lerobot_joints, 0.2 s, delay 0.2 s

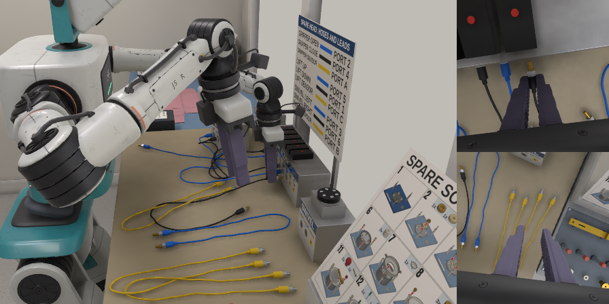R joints 117 74 -87 113 103 -103 27, 404 -349 1102, 19 5 -98, 25 -97 0, 27. L joints 87 5 -93 60 85 -83 56, 568 15 886, 8 -1 -100, 0 -100 1, 12. Torso joints 362. Base. Camera 270 -1067 1497, 14 89 -43, 99 -15 1
{"right_j1.pos": 116.8, "right_j2.pos": 74.4, "right_j3.pos": -87.4, "right_j4.pos": 113.5, "right_j5.pos": 103.2, "right_j6.pos": -102.6, "right_j7.pos": 27.0, "right_grip.pos": 21, "left_j1.pos": 86.5, "left_j2.pos": 5.4, "left_j3.pos": -92.6, "left_j4.pos": 60.5, "left_j5.pos": 84.8, "left_j6.pos": -82.9, "left_j7.pos": 55.8, "left_grip.pos": 9, "t1.pos": 362.1, "forward.pos": 0.0, "left.pos": 0.0, "turn_left.pos": 0.0}

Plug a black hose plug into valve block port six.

{"right_j1.pos": 116.8, "right_j2.pos": 74.4, "right_j3.pos": -87.4, "right_j4.pos": 113.5, "right_j5.pos": 103.2, "right_j6.pos": -102.6, "right_j7.pos": 27.0, "right_grip.pos": 21, "left_j1.pos": 86.5, "left_j2.pos": 2.9, "left_j3.pos": -92.4, "left_j4.pos": 54.4, "left_j5.pos": 85.2, "left_j6.pos": -83.7, "left_j7.pos": 52.7, "left_grip.pos": 0, "t1.pos": 362.1, "forward.pos": 0.0, "left.pos": 0.0, "turn_left.pos": 0.0}
